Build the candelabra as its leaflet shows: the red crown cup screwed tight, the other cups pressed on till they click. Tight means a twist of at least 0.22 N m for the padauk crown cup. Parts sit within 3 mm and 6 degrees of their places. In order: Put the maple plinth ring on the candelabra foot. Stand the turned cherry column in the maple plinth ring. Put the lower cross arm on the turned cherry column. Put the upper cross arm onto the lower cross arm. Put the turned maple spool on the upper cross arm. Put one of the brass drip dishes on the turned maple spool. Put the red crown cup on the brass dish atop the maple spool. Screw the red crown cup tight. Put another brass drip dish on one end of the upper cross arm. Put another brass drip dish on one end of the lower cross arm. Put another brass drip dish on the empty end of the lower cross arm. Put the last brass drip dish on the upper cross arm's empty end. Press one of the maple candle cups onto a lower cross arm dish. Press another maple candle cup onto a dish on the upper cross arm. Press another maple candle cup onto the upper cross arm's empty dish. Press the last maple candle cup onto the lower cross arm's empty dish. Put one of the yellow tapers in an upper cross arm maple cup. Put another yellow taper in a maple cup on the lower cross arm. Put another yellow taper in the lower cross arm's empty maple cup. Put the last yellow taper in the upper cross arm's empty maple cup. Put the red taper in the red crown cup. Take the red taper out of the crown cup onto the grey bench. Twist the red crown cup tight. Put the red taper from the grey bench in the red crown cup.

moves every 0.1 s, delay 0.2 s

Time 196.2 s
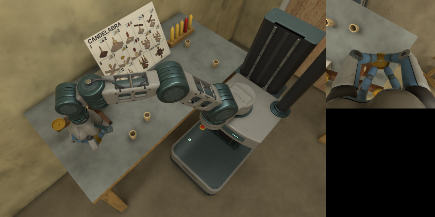C559 R437688335499600500407499463032t500474656i526500656m500526656r474500655e508626350

R503501529500505500500
R503502515
R501501505501501500500
Ri491500496
R500500499
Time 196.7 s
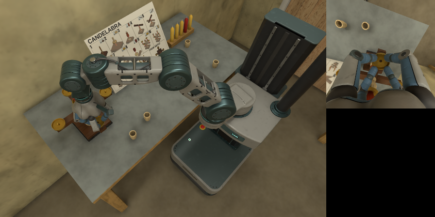C559 R438687348500600500404500471032t500475656i526500656m500526656r474500655e510623355

hold
hold
R501504500
R501508500
R501509500
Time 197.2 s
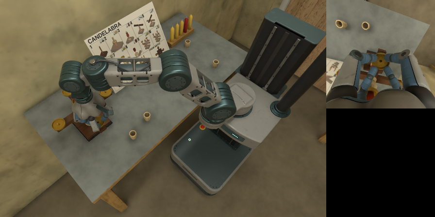C559 R438688348500600500404500471032t500475656i526500656m500526656r474500655e510623355

R501509500
hold
R500501500
R500500500t500507497i489500496m500489496r511500496
hold
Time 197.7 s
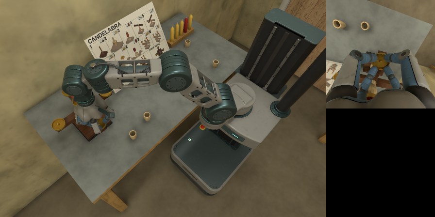C559 R438691348500600500404500471032t500475656i526500656m500526656r474500655e510623354

R500501500
R500504500e500502497
R500508500e500503497
R500507500t500503498i494500497m500494497r506500497e500501499
Rt500497500i501500500m500501500r498500500e500501500
Rt500492502i507500502m500507502r493500502
